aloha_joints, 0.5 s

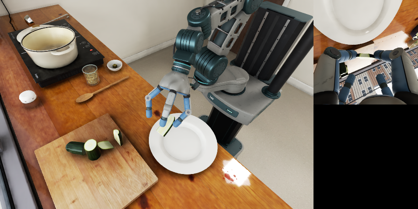R joints 23 -18 -28 142 -24 27 -23, 549 26 159, 59 30 -75, 59 46 66, 75, tips 0 -41 157, 40 0 158, 0 53 158, -53 0 158. Torso joints 582. Camera 820 282 646, -44 -49 -75, -77 64 4
[0.402, -0.306, -0.488, 2.484, -0.410, 0.465, -0.394, 0.47, 0.000, -0.041, 0.157, 0.040, 0.000, 0.158, 0.000, 0.053, 0.158, -0.053, 0.000, 0.158, 0.582]

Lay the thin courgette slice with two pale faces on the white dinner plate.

[0.638, -0.929, -0.454, 2.557, -0.179, 0.298, -0.747, 0.45, 0.000, -0.038, 0.157, 0.036, 0.000, 0.158, 0.000, 0.053, 0.158, -0.054, 0.000, 0.158, 0.581]
